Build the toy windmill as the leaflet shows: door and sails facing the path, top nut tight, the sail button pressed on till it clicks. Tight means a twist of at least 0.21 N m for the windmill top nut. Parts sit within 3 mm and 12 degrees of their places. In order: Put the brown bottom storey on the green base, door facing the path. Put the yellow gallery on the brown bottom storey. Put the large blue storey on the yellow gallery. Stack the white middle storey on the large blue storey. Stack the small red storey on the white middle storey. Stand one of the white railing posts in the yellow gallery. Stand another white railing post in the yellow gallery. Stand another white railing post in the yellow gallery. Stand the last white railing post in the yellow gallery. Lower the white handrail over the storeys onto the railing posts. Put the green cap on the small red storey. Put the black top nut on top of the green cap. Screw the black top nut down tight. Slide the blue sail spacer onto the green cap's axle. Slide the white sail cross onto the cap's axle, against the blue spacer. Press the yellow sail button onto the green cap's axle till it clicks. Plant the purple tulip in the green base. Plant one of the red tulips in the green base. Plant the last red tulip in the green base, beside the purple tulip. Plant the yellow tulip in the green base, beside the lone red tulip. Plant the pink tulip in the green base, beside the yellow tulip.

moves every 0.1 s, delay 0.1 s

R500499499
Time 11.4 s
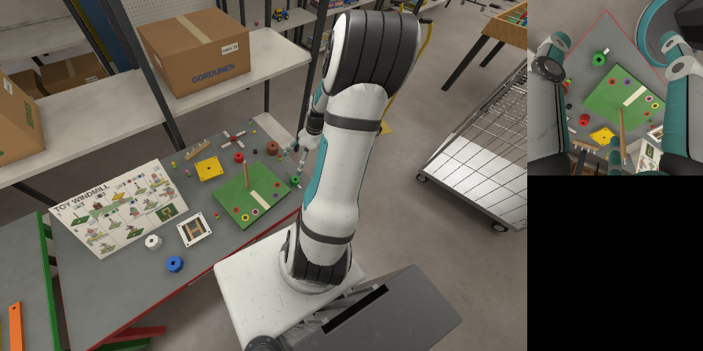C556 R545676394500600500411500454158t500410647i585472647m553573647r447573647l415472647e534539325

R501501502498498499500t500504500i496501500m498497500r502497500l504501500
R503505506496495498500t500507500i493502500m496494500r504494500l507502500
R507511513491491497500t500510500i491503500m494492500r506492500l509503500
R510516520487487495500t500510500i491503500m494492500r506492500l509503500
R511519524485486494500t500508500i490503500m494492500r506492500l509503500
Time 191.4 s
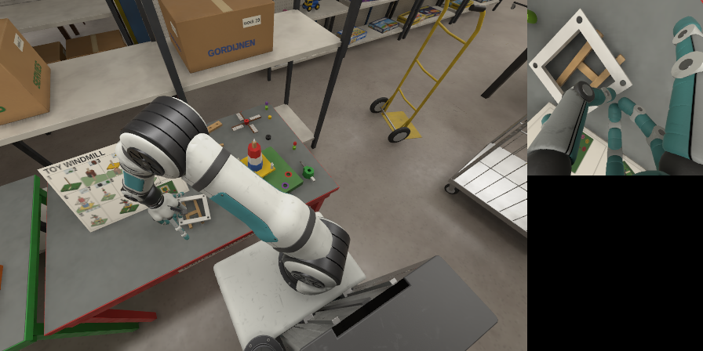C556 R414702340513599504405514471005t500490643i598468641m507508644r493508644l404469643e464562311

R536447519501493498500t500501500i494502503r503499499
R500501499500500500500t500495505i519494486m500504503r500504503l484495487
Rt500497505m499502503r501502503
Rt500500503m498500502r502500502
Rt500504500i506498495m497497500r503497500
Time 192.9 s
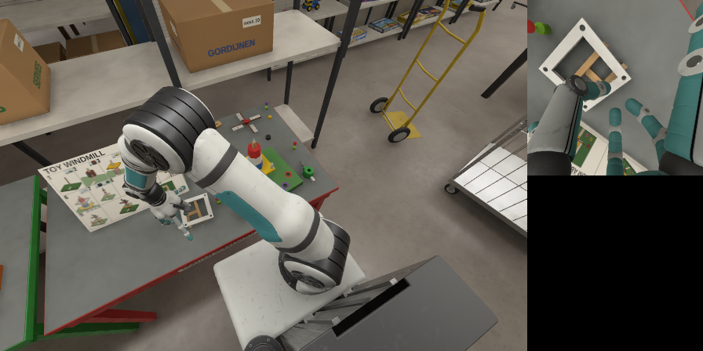C556 R418700339513599504406514470030t500477647i613463629m514518646r487519647l391465632e468557310

hold
R501508500
R500518501500500501500
R500521501
R500518500l496498496
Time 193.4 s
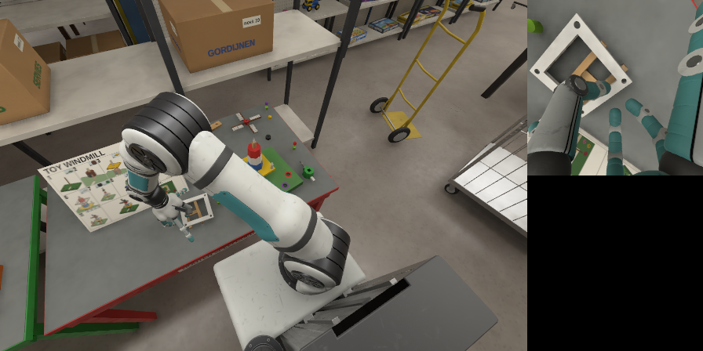C556 R417706339513599504406514470030t500477647i613463629m514519647r486519647l390465632e465561312

R500514500
R501511499
R501506499
Rl499500499
R501498500l499500499
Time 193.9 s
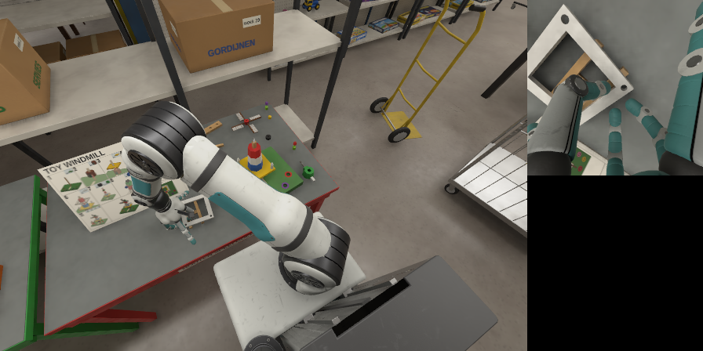C556 R417712339513599504406513470030t500477647i613463629m514519647r486519647l388463630e462566313

hold
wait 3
R500499500
hold
hold
hold
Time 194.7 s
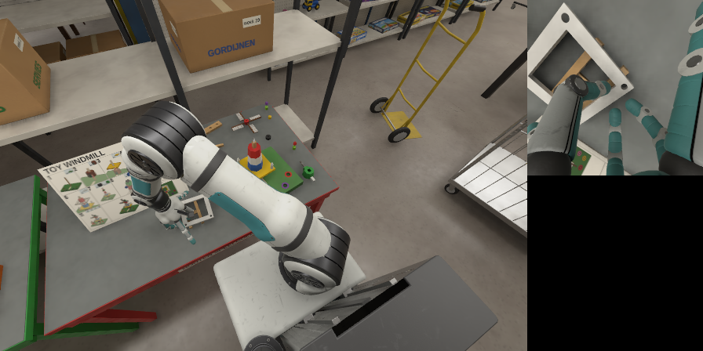C556 R417712339513599504405513470030t500477647i613463629m514519647r486519647l389464631e462566313

R502501499
R503504499501499499500
R503508499
R502509499500500500500
R501506500
R501501500
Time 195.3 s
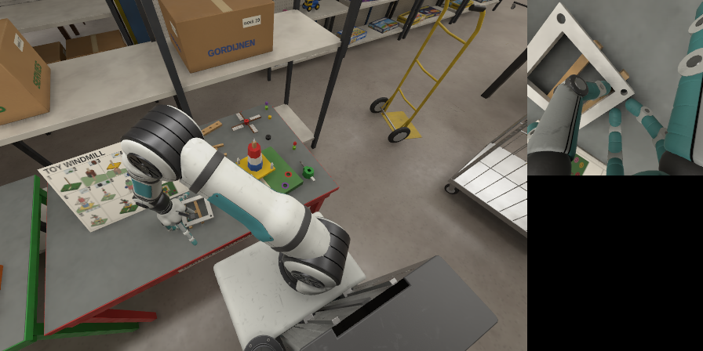C556 R418715339514599505406514470030t500477647i613463629m514519647r486519647l389464631e460568313

hold
Rt500502500m499499500r501498500
Rt500505500m497496500r503496500
Rt500505500r503496500
Rt500505500m497496500r503495500
Rt500506500m497496500r503495500
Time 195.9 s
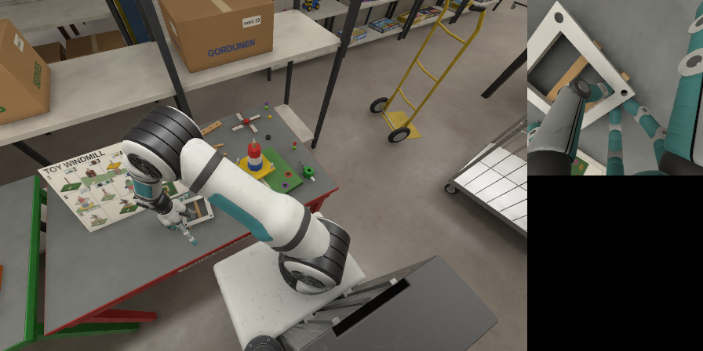C556 R417716339514599505406514470022t500481647i613463629m511515647r489516647l389464631e460568314

Rt500501500m497496500r501499500
Rm497495500
Rt500504498m499498499r502496498
Rt500509496i499501501m498497497r504494497l500500499
Rt500512495i496502504m497495496r505492496l503501502
Rt500512494i494502505m496494496l506502505
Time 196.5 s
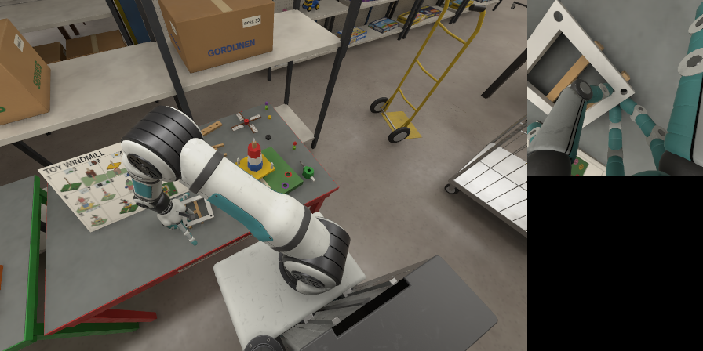C556 R417716339514599505406514470017t500482647i613463629m509512647r491513647l389464631e460568314

Rt500511495i494502505m497493496r504492496l505502504
R501499500i494502505r503492496l504501503
R501493500i494502505
R501485500i494502505
R503474500i494502504l499500500
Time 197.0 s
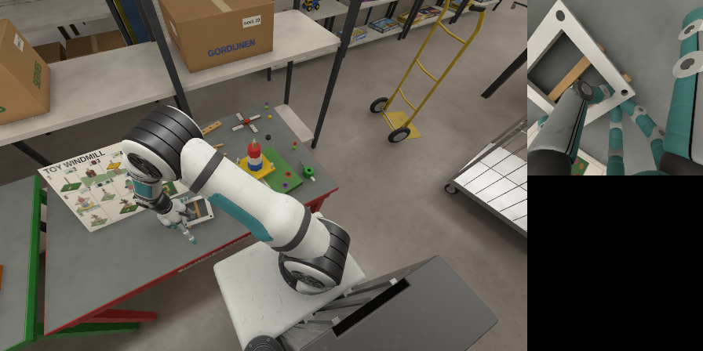C556 R418715339514599505406514470015t500483647i604466637m508512646r492513647l401468640e461567313

R506465502500498500500i497501502r502492496
R514456507501496499500
R524449512501495498500i497501502m499493496l501500501
R532447517501495497500l503501502
R537449521501497497500
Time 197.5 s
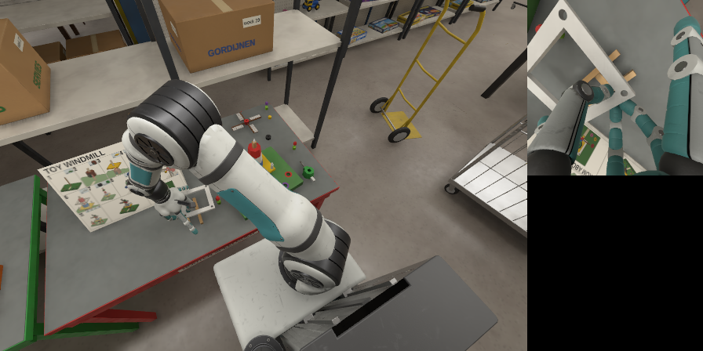C556 R423695342514599506408515465015t500483648i599468641m508512646r492513647l400468640e472553310

R539452523501498497500i499500500m499493497l501500500
R540455525501498497500
R541456524502499497500t500511494i499500500r501492496l501500501
R542457523i497501502l504501502
R543457523502500498500i496501502m500493497l503501502
